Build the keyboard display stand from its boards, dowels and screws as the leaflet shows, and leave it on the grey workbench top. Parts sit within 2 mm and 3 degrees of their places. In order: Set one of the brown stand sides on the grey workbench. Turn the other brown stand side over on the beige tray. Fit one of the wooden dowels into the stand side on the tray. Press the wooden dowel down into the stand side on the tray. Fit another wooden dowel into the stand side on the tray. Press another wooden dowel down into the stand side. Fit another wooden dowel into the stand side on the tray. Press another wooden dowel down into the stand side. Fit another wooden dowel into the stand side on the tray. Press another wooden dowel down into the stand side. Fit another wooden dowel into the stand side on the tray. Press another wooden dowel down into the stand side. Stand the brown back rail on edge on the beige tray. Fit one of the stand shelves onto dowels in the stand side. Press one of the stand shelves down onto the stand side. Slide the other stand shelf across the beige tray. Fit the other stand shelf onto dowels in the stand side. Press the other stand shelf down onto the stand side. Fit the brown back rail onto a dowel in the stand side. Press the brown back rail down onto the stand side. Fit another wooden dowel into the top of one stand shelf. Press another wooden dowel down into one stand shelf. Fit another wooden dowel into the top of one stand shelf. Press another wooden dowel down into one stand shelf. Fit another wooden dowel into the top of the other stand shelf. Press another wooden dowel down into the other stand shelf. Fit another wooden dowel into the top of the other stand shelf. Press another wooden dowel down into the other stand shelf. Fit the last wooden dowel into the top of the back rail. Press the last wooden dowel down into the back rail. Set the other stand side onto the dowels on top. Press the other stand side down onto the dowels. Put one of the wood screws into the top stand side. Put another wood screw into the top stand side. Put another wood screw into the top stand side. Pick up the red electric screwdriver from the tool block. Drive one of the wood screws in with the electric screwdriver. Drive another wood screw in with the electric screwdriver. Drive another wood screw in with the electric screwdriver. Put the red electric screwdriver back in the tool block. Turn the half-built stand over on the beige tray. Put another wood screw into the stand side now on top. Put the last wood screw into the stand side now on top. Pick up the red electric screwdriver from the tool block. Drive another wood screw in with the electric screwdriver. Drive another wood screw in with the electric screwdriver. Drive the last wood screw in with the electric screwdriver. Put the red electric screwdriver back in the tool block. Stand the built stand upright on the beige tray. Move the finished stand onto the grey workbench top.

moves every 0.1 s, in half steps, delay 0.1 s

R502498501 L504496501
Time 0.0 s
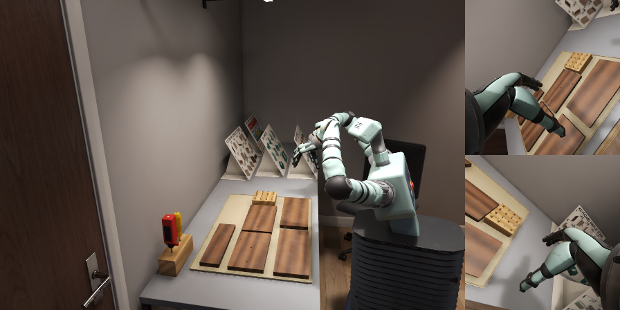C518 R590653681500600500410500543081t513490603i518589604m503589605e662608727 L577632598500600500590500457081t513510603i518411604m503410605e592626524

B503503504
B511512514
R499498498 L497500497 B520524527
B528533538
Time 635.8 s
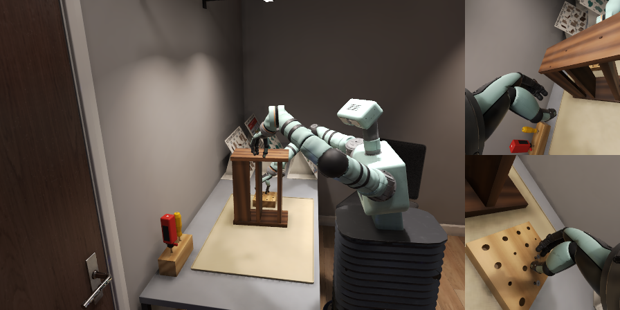C518 R534696671500600500400500494020t513523604i520556605m505555605e614622712 L525607572496600504563506422030t513482604i518440606m503439605e576591492

hold
Rt500502500i500498500m500497500
Rt500504500i500496500m500495500
Rm500495500
Rt500504500i500496500m500495500
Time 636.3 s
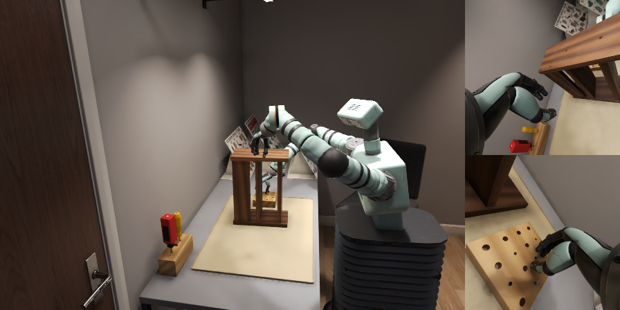C518 R534696671500600500400500494017t513524604i520554605m505553605e614622712 L525607571496600504563506422030t513482604i518440606m503439605e576591492

Rt500504500i500496500m500495500
Rt500504500i500496500m500495500
Rt500505500i500495500m500495500
Rt500505500i500495500m500495500
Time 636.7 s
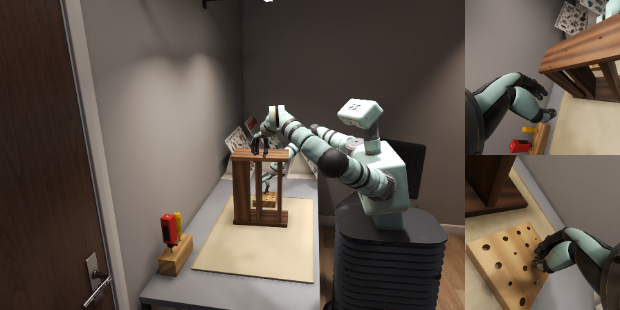C518 R534696671500600500400500494007t513528605i520549605m505547605e614622712 L525607571496600504563506422030t513482604i518440606m503439605e576591492

R502492501t500505500i500495500
R502484501t500506500i500495500
R501470498t500503499i499498499m500498499
R501458498t500505499i499497499m500497499
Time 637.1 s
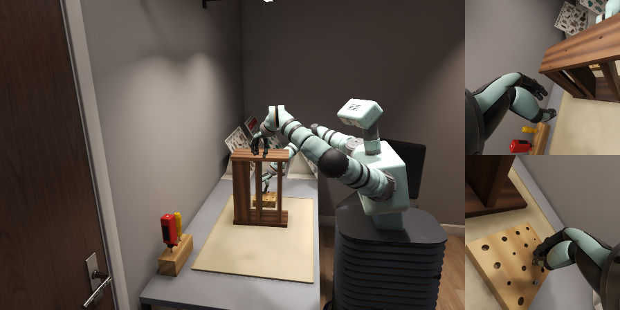C518 R534694671500600500400500494000t513534605i521544606m505542606e614621713 L525607572496600504563506422030t513482604i518440606m503439605e576591492

R502454499t500504498i499498499m500496499
R501448498500498500500
R490428491507492504500
R478406483514486508500e489462487
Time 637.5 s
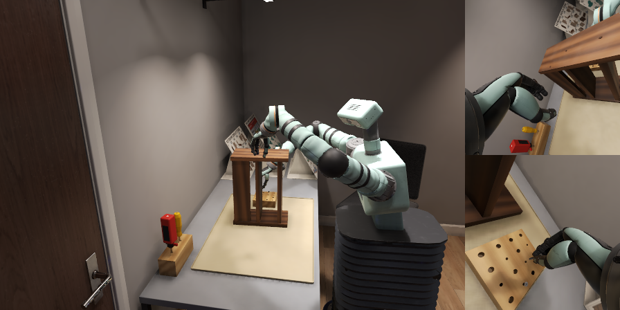C518 R534685671500600500400500494000t513536604i520543605m505540605e616617713 L525607571496600504563506422030t513482604i518440606m503439605e576591492

R475398480516484509500e487456480
R475396478514486510500 L502498499
R476396476510486507500
R476394474507486506500
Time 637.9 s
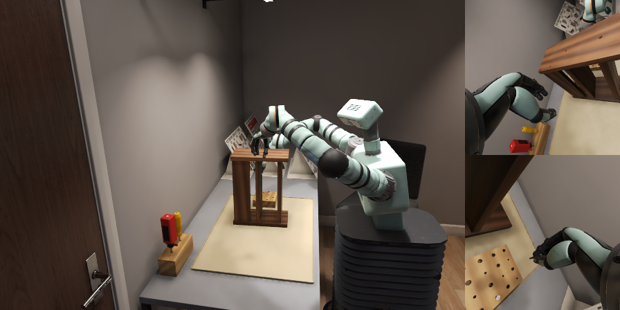C518 R528664668493599511402495482000t513536604i520543605m505540605e615608710 L525607571496600504563506422030t513482604i518440606m503439605e576591493

R477396472505486506500
R478398469503486503500
R479400465501486502500
R478400460499486502500
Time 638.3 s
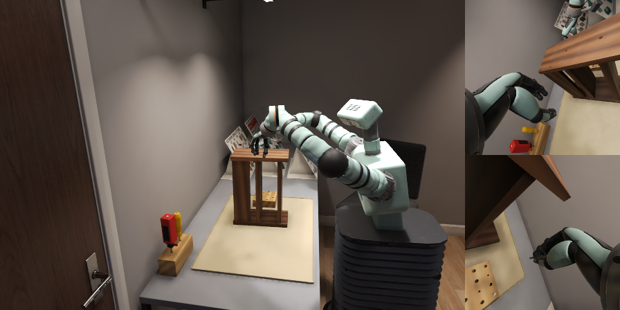C518 R522641662488598513404492471000t513536604i520542605m505540605e611601705 L525607572496600504563506422030t513482604i518440606m503439605e576591493

R478402454499488502500
R480408448498488499500e465466448
R479412442497486497500e460466438
R480418434495486496500
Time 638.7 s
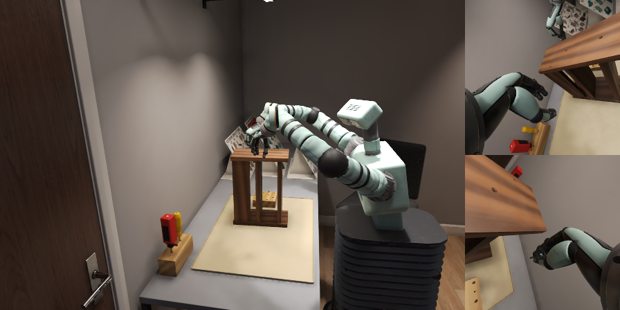C518 R516617650487599511408493461000t513536604i520542605m505539605e602592692 L525607572496600504563506422030t513482604i518440606m503439605e576591493

R481430422493486496500
R483444414493486494500
R485462406492488491500
R487478401493490490500
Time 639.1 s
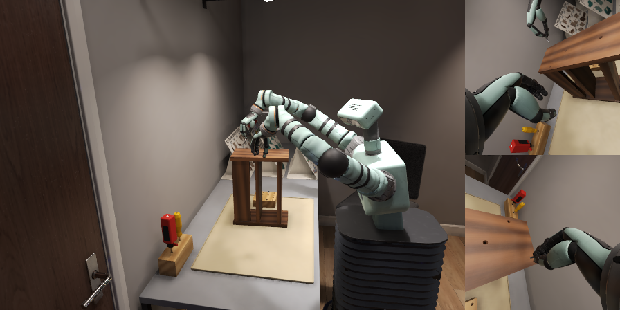C518 R512603632492600505413495451000t513536604i520542605m505539605e593588674 L525607571496600504563506422030t513482604i518440606m503439605e576591493

R490496397495490490500
R494512405495490490500
R498526441
R503532484e494510505
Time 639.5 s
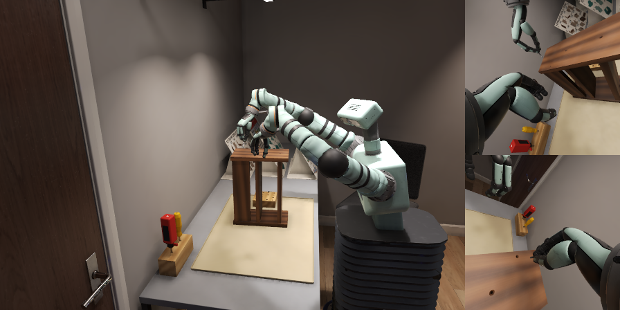C518 R510604612500600500416500445000t513536604i520542605m505539605e587589658 L525607571496600505563506422030t513482604i518440606m503439605e576591492

R505520504
hold
hold
hold
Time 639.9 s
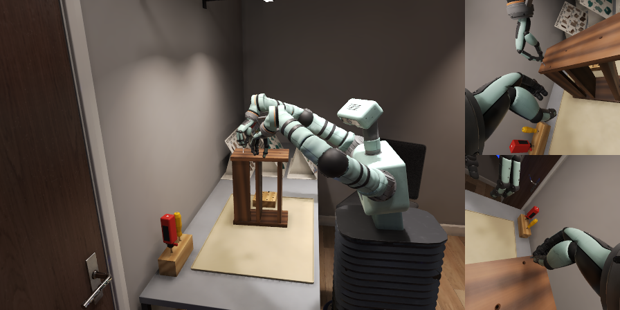C518 R510608610500600500417500445000t513536604i520542605m505539605e587590659 L525607572496600504563506422030t513482604i518440606m503439605e577591492

R504502501
R507504506
R510504509
R510504507
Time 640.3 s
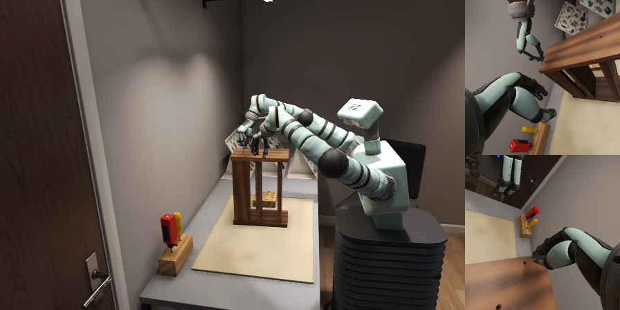C518 R510609609500600500417500445000t513536604i520542605m505539605e587590661 L525607571496600505563506422030t513482604i518440606m503439605e576591492

R509506505
R509506505
hold
hold
